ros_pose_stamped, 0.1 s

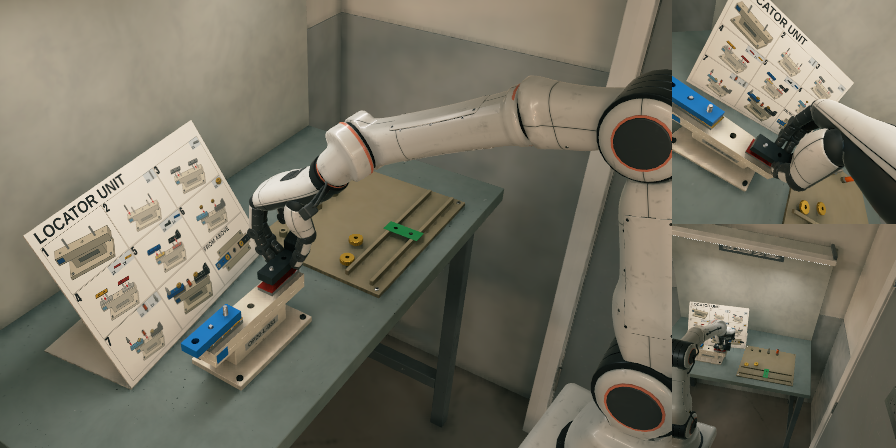R 661 66 122, 3 -4 -100, 99 14 3, 26, tips 21 42 176, 34 89 178, 9 90 178, -15 61 80, -31 59 72. Camera -33 748 882, 52 -62 -58, -76 -65 0
pose: {position: {x: 0.6611, y: 0.0660, z: 0.1223}, orientation: {x: 0.658, y: 0.753, z: -0.004, w: 0.025}}
gripper: {position: 0.0256}
thumb: {thumb_x: 0.0212, thumb_y: 0.0425, thumb_z: 0.1759}
index: {index_x: 0.0335, index_y: 0.0892, index_z: 0.1777}
middle: {middle_x: 0.0086, middle_y: 0.0895, middle_z: 0.1779}
ring: {ring_x: -0.0147, ring_y: 0.0609, ring_z: 0.0797}
little: {little_x: -0.0310, little_y: 0.0593, little_z: 0.0724}

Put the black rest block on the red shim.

pose: {position: {x: 0.6607, y: 0.0665, z: 0.1163}, orientation: {x: 0.657, y: 0.753, z: -0.005, w: 0.025}}
gripper: {position: 0.0111}
thumb: {thumb_x: 0.0247, thumb_y: 0.0764, thumb_z: 0.1631}
index: {index_x: 0.0308, index_y: 0.0703, index_z: 0.1709}
middle: {middle_x: 0.0080, middle_y: 0.0728, middle_z: 0.1708}
ring: {ring_x: -0.0142, ring_y: 0.0607, ring_z: 0.0791}
little: {little_x: -0.0300, little_y: 0.0590, little_z: 0.0732}
